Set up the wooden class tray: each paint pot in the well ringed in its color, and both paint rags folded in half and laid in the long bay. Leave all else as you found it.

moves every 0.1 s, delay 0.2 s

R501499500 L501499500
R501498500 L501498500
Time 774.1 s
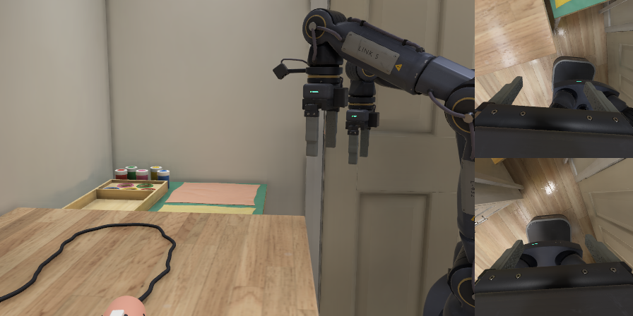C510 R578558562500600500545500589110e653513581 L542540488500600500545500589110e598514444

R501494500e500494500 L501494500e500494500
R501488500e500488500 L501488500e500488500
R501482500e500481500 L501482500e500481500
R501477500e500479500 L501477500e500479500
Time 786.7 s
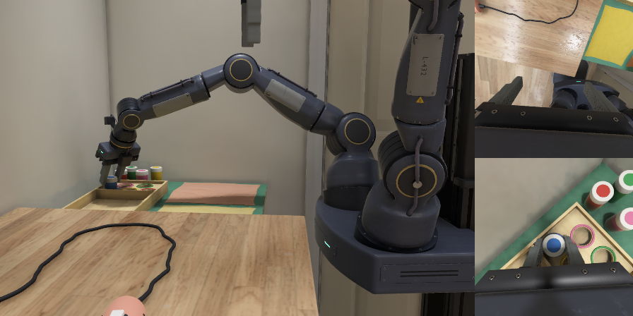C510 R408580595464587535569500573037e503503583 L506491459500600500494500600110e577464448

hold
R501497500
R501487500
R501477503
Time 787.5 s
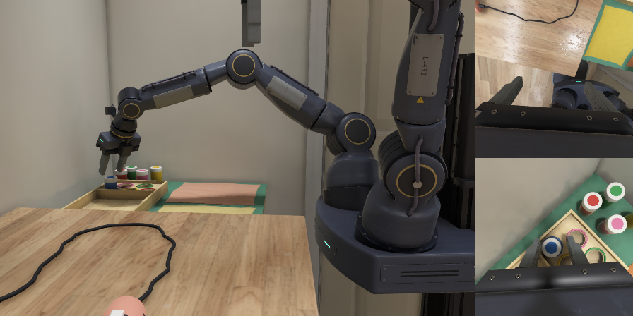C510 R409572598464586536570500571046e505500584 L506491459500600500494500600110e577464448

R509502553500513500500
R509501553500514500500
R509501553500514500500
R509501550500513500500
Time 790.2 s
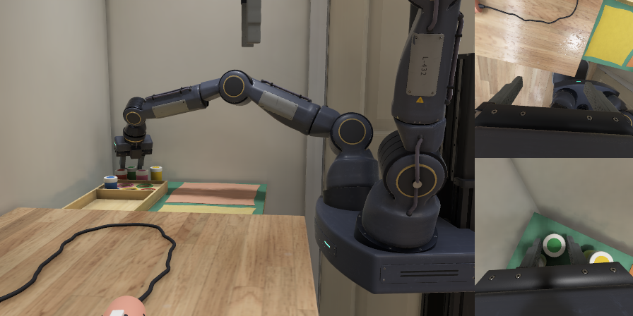C510 R414582639480587545591499542037e501513598 L506491459500600500494500600110e577464448

R501497500500500501493
R501487500500500501504
R501474500
R501463499
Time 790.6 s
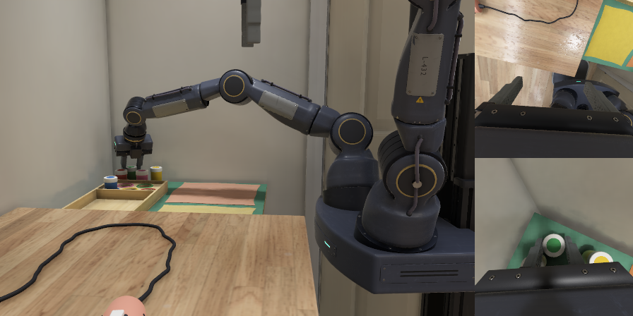C510 R414581639479587545591500542037e501512598 L506491459500600500494500600110e577464448

R503459496
R509465484e509478496
R516475470e515468491
R522487459e519463486
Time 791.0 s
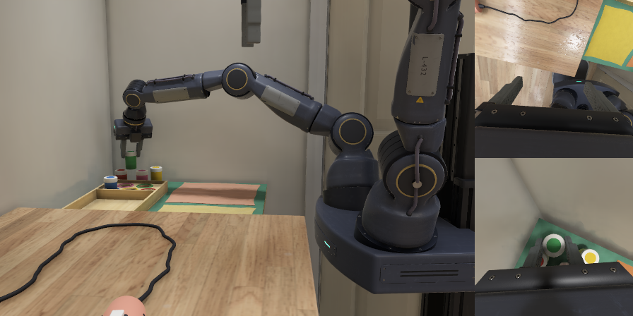C510 R414567638479587545591500542037e503508598 L506491459500600500494500600110e577464448

R525494454e518466483
R526498453e517471483
R525501454
R521508460
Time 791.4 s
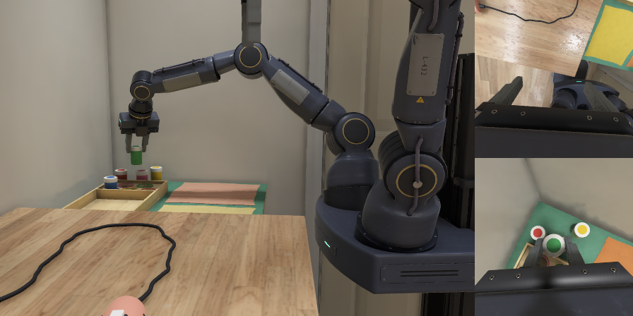C510 R423562622479586546591500542037e510493593 L506491459500600500494500600110e577464448

R516516470
R510523483
R505523493
R502515500
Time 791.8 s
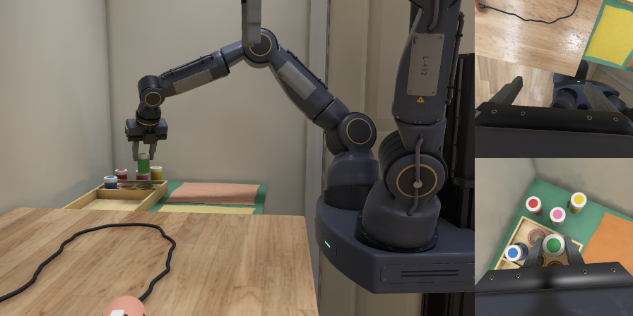C510 R430567607479586546591500542037e515486587 L506491459500600500494500600110e577464448

R501505501
R501500500500500500500
R501499500
hold
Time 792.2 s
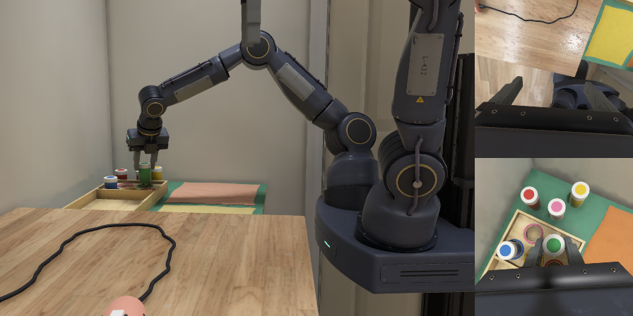C510 R431572607479587545591500541037e514487585 L506491459500600500494500600110e577464448

R501504500
R501509500
R501513501
R501513501
R501513500
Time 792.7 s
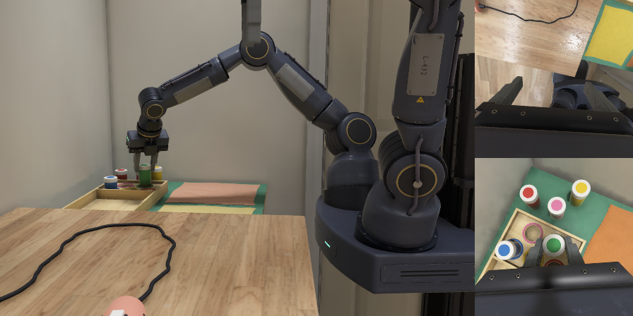C510 R431574606479587545591500541037e513488585 L506491459500600500494500600110e577464448

R501511500500500500514
R501507500500500500509
hold
hold
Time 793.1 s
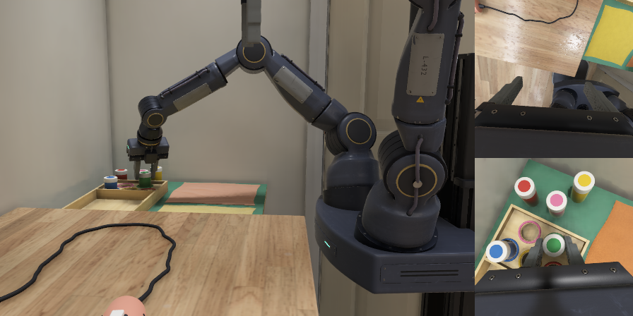C510 R431580607479587546591500541037e511490585 L506491459500600500494500600110e577464448

hold
hold
R501497500
R501488500
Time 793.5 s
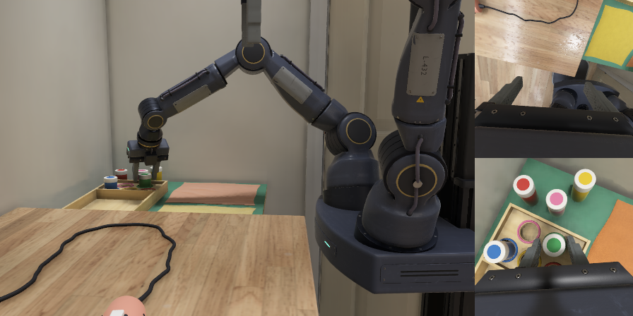C510 R431581607479587546591500541046e511491585 L506491459500600500494500600110e577464448

R501477502500501500500
R502473513498503500500
R504476526496506499503
R506487540494509498500
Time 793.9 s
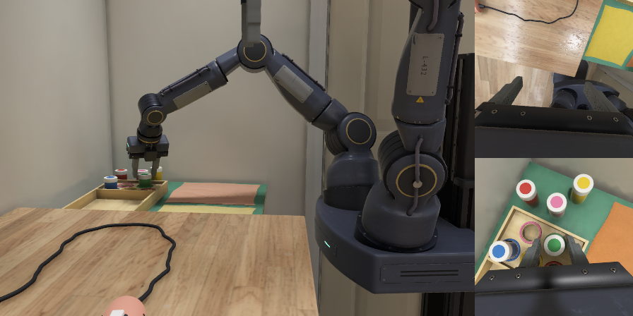C510 R431576607480587546591500541046e513489585 L506491459500600500494500600110e577464448

R507497546493511498504
R508502551493512498500
R508502547493511498505
R507501540494509498500
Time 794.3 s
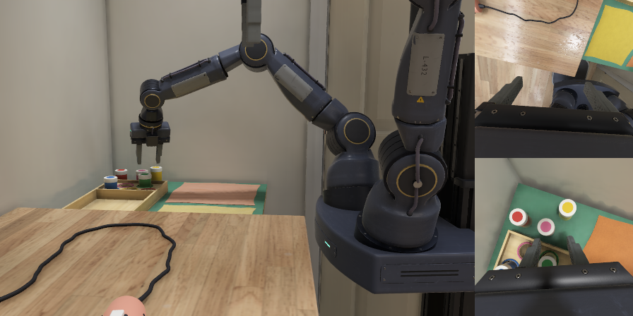C510 R432570621486590541595501530046e514489593 L506491459500600500494500600110e577464448

R505501530495507499500
R503501517
hold
hold
